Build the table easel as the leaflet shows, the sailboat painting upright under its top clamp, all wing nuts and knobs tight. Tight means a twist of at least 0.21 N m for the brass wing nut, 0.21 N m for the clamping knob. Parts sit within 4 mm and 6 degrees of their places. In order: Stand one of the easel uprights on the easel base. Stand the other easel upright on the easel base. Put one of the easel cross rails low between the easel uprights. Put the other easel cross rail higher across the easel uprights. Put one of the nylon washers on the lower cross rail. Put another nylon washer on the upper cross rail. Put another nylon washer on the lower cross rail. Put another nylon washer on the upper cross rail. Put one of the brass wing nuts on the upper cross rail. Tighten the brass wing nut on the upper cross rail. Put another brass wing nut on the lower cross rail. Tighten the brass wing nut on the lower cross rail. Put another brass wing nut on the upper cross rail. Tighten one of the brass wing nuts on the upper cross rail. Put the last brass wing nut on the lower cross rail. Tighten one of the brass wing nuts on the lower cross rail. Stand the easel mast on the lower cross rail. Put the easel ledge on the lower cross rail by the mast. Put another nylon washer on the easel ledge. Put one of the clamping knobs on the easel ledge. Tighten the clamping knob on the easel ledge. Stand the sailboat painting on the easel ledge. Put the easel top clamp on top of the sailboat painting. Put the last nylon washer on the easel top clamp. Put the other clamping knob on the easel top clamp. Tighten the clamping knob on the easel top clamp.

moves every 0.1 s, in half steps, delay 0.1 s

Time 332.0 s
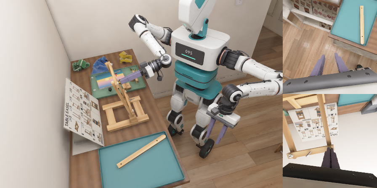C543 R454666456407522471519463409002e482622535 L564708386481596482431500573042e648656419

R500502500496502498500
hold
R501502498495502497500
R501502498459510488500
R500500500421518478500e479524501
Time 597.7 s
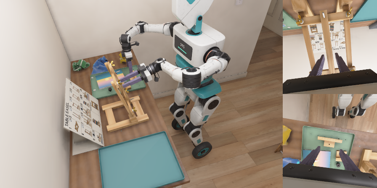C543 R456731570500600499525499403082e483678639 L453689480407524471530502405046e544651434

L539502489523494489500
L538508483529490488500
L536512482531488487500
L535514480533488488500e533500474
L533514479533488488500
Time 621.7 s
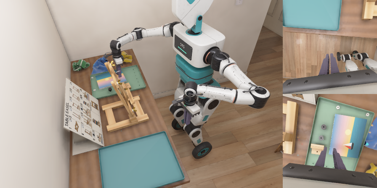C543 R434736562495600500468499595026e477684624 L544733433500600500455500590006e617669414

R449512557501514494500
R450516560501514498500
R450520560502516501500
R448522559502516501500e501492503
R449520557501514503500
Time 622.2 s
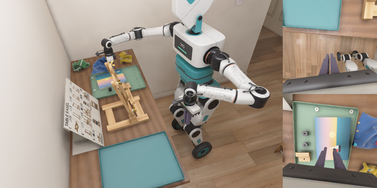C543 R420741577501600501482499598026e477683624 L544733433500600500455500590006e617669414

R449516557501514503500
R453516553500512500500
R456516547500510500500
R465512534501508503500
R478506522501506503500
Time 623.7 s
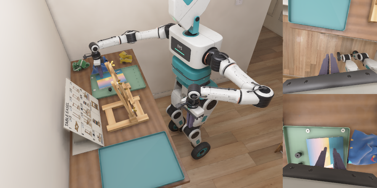C543 R393746571500600500485500599026e464681608 L547733426500600500447500585006e621668414

B530501546
B520501530
hold
R502498505
L501498503
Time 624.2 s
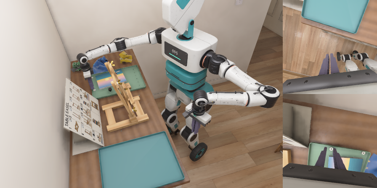C543 R382746543500600501474499596026e445681583 L552733416500600500437500578006e627668414

hold
hold
hold
hold
hold
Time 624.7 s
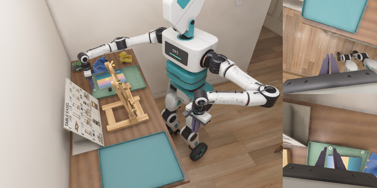C543 R382746544500600501474499597026e445681585 L552733417500600500437500578006e627668414

hold
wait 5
R501506503
R503514504
R503522504
R503524504
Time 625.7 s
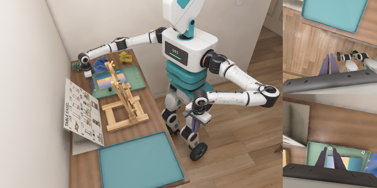C543 R383748545500600501474499597026e445682585 L552733417500600500437500578006e627668414

R503524504
R502524501
R500522500
R500522500
R500518500
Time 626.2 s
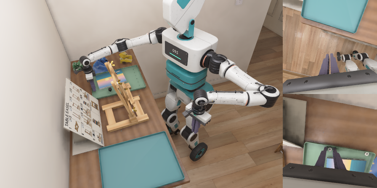C543 R383754545500600501474499597026e446685586 L552733417500600500437500578006e627668414

R500512500
hold
R500502500
hold
hold
R500500500500500500496
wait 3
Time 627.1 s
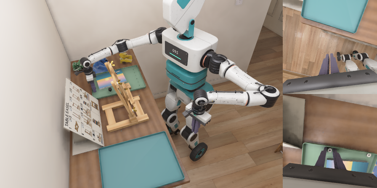C543 R383757545500600501474499597026e446686585 L552733417500600500437500578006e627668414

hold
R500500500500500500496
hold
R500500500500500500496
hold
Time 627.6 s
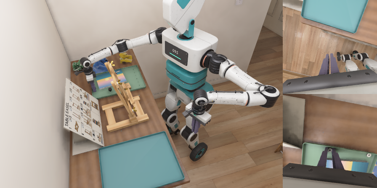C543 R383757545500600501474499597016e446686585 L552733417500600500437500578006e627668414

R500500500500500500496
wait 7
R499494502
R497488501
R497478501
R500472500
R507466499
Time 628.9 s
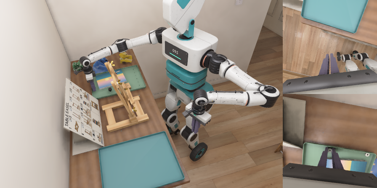C543 R383754545500600500474499597016e446685585 L552733417500600500437500578006e627668414

R515462496
R523460494
R526462493
R522472496
R514482498
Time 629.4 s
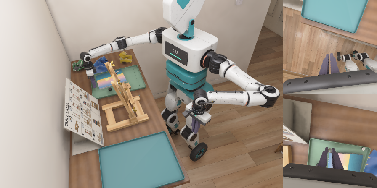C543 R387744544499600501474499597016e446683591 L552733417500600500437500578006e627668414

R507492499
hold
hold
hold
B496500500
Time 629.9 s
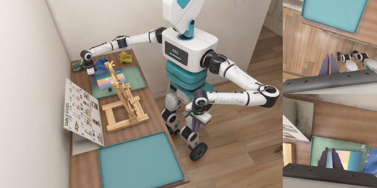C543 R389742544500600501474499597016e446682592 L552733417500600500437500578006e627668414

B485500500
B470500500
B457500500
B448500501
B443500501
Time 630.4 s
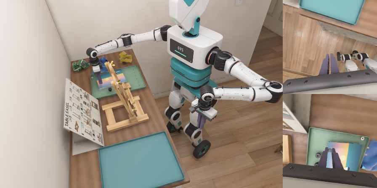C543 R401742552500600501474499597016e455682598 L564733425500600500437500578006e636668420

B444500501
B450500500
B460500500
B473500500
B489500500
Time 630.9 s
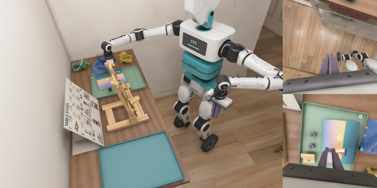C543 R423741568499600500474500596016e478682615 L586733441499600500437500578006e660668437

hold
hold
hold
hold
hold
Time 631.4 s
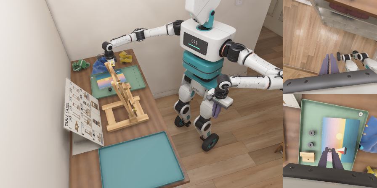C543 R423742568500600501474499596016e480682616 L587733441500600500437500578006e662668438

hold
hold
hold
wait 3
R509496491
R518494482499500502500
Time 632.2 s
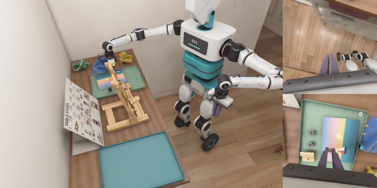C543 R424742568500600501474499596016e480682616 L587733441500600500437500578006e662668438

R531490473500500504500
R543486464499498506500
R550482454497498505500
R551482447497500505500
R553482444497500505500
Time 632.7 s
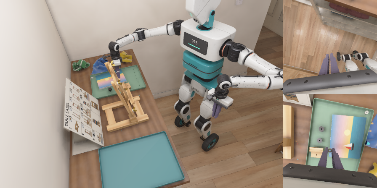C543 R434738558494600499473499596016e481684619 L587733441500600500437500578006e662668438

R556484443497498505500
R557484446499498506500
R557484448499498506500e496498482
R557482448498498508500
R556482447495498509500
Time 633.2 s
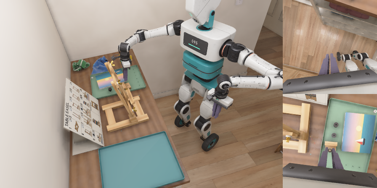C543 R450733544487599498472498596016e481685616 L587733441500600500437500578006e662669438

R550486445495500513500
R544490444495500520500
R538490438493498528500
R532490438490498533500
R532490438489500535500
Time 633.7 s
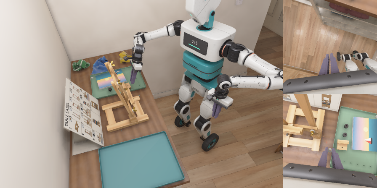C543 R462730528468594492471498596016e480686608 L587733441500600500437500578006e662669438

R532490438489500535500
R529490438489500535500
R526490439491500536500e507502441
R519492440491498536500
R513494444488498537500
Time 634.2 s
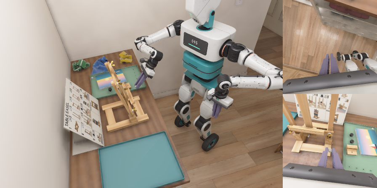C543 R470727512439577483472499596016e482688593 L587733441500600500437500578006e662669438

R507498450488500537500
R503498454489500535500
R501498453491498536500
R500498455491498536500
R502496456489500535500
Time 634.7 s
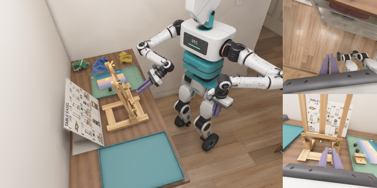C543 R472726498417551476472499596016e487691580 L587733442500600500437500578006e662668438

R503496459490500533500e523506455
R500496464492498529500
R495496470493498523500
R488502478495500513500
R484504483499500506500
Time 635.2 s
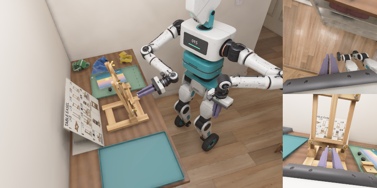C543 R471726488407525473472500596016e492694569 L587733441500600500437500578006e662668438

R482506487501498503500
R483504489499498502500
R486502493499500502500
R491502495
hold
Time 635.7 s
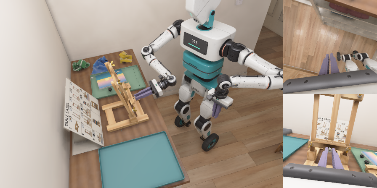C543 R467727485406522473472499596016e493694568 L587733441500600500437500578006e662668438

hold
R500500500
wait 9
R498500499
R496498498
R496498498
R496500498
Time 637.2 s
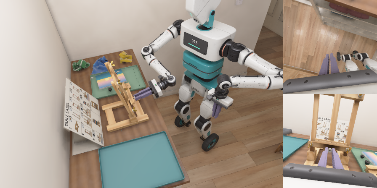C543 R466727485406522472472499596016e493694568 L587733441500600500437500578006e662668438

R495500497
R494500499
R494502499
hold
R496500498
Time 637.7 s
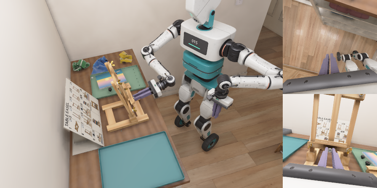C543 R465727484406522472472499596016e493694568 L587733441500600500437500578006e662668438

hold
hold
hold
hold
hold
R501498498
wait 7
R499498497
R497498496
R493500496
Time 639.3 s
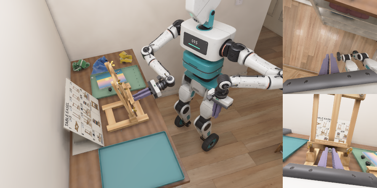C543 R465727484406522473472499596016e493694568 L587733442500600500437500578006e662668438

R488500496e496492500
R488500496
R490500497
R490500497
hold
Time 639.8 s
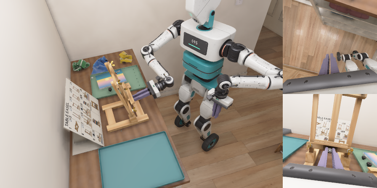C543 R463727483407523472472499596016e493693568 L587733442500600500437500578006e662669438

R495498497
hold
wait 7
R498498499499500502515
R498498499499500502513
hold
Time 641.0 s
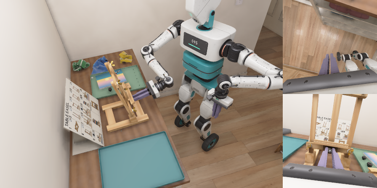C543 R462727483406522473472499596016e493693568 L587733442500600500437500578006e662669438

hold
hold
hold
hold
hold
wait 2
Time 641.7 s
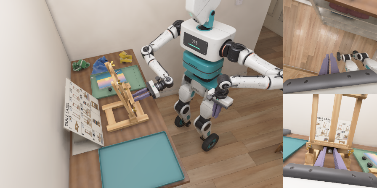C543 R462727483406522473472499596029e493693567 L587733441500600500437500578006e662669438

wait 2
R505500503
R513498505
R523494507
R531490509
R531492514505498498500
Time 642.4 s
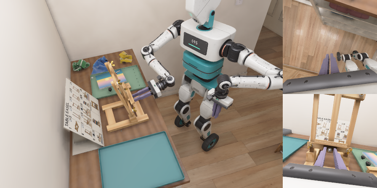C543 R466726484406522472472499596029e493694568 L587733441500600500437500578006e662669438

R529494519511496496500
R517496524519492494500e485480517
R509498527525490490500
R502500528529490488500
R500502527531488487500
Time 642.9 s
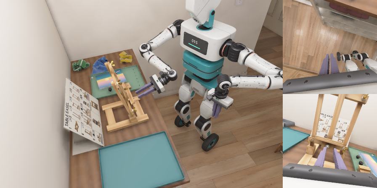C543 R471725490410532470465486592029e490690571 L587733441500600500437500578006e662668438

R500502527533488488500
R501500530533488488500
R500502531533488488500e483468525
R498504530533488488500
R498504530531486487500
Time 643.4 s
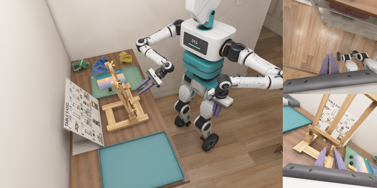C543 R471725499418550473451463579029e485683579 L587733441500600500437500578006e662668438

R496504529530484486504
R494502530530484486500
R494504530528480485503
R494502530523478485500
R494502530523476485504
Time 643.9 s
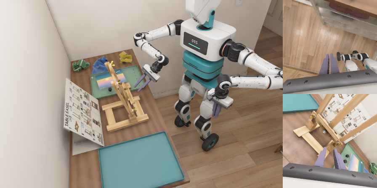C543 R469726507430567476434451557033e481677588 L587733441500600500437500578006e662668438

R493502532523476485500
R492502534523476485500
R492504534522476484500
R494504533522476484500
R494504533524476483505e498478530
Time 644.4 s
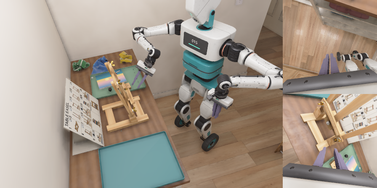C543 R467727516446581478417453529033e479671601 L587733441500600500437500578006e662668438

R494502535523476485503
R494504535523476485500
R494504535523476485500
R493504532522474484500
R488504532520472488500
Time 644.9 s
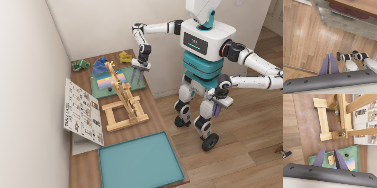C543 R466728525463592486407462499036e478667608 L587733441500600500437500578006e662668438

R480504530516470490500
R472506528514468489500
R468510524512466490500
R466512523509466491504
R466510523509466491500
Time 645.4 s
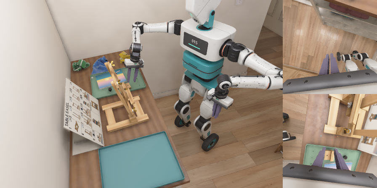C543 R459730533476597490409474467036e479667613 L587733441500600500437500578006e662668438

R466506523509466491500
R465508525509466491500
R462508526511464492504
R462508526511464492497
R464506522509466491500e499494488 Le500500500
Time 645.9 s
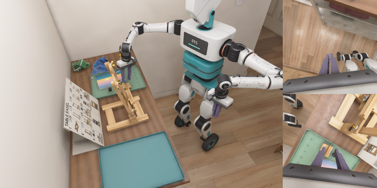C543 R449732539488599493424486437040e479668615 L587733442500600500437500578006e662668438

R464508522509466491500
R463510520508466493500
R460518513505466494500
R453524508504468496500
R451530504504472496500
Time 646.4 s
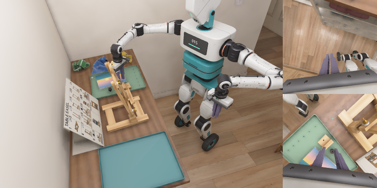C543 R438735544497600497447496415037e479668610 L587733442500600500437500578006e662668438

R454532502504476497500
R467534499500482500500
R479532496500488500500
R490524497
R498516499
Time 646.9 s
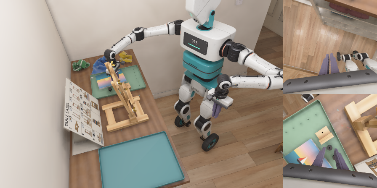C543 R429744544501600499463500407037e479672600 L587733442500600500437500578006e662668438

R499508502
hold
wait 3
R501498498
hold
hold
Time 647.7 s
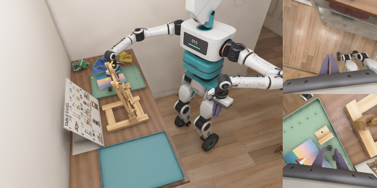C543 R429746544500600499462499407037e479673600 L587733441500600500437500578006e662668438

hold
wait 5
R499506502
R499514502
R499520502
R501524503
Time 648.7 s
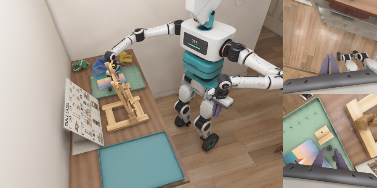C543 R429747544500600499462499407037e479674600 L587733441500600500437500578006e662668438

R501522503
R500518500
R499514497
R501512498
hold
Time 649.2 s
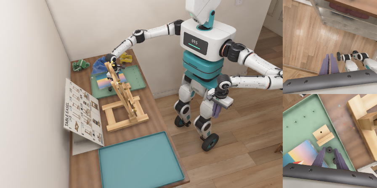C543 R429752544500600499462499407037e479676599 L587733441500600500437500578006e662668438

hold
hold
R500500500500500500497
hold
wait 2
R500500500500500500497
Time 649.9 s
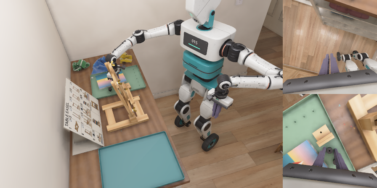C543 R429753544500600499462499407034e479677599 L587733441500600500437500578006e662668438

hold
R500500500500500500497
hold
R500500500500500500497
hold
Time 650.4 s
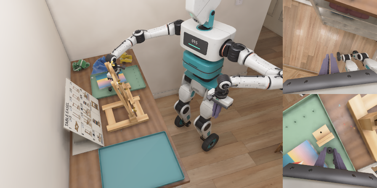C543 R429753544500600499462499407026e479677599 L587733441500600500437500578006e662668438

R499500502500500500497
hold
R500500500
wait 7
R499492502
R501484503
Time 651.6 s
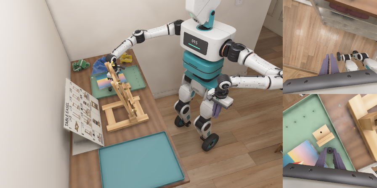C543 R429753544500600499462499407026e479677599 L587733441500600500437500578006e662668438

R499468502e499478506
R498458499
R501450498500498500500
R510452498500492500500
R521458499499484502500
